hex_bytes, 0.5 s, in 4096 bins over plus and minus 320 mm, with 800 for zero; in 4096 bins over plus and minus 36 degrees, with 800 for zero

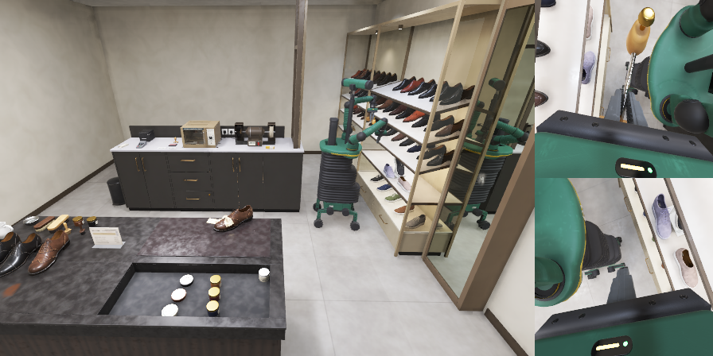R 1188 862 2744, 4 94 34, 99 0 -13, 0. L 1243 723 3150, -4 95 -30, -99 0 13, 13. Base. Camera 2045, 0 43 91, 100 0 0

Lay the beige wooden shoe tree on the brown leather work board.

8007FF800800800800FF88017FF800800800800FCB7D956867F
